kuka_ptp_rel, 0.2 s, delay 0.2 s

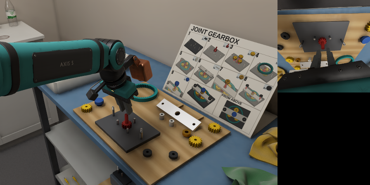R joints -8 -18 124 -4 57 14, 527 48 97, 30 -2 -95, 7 100 0, 19. Camera -35 -408 591, 70 50 -51, 58 -81 -1

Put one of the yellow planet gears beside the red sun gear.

PTP_REL {A1 -4.81, A2 0.83, A3 -0.96, A4 0.34, A5 0.08, A6 -1.33}
GRIP(55.8)
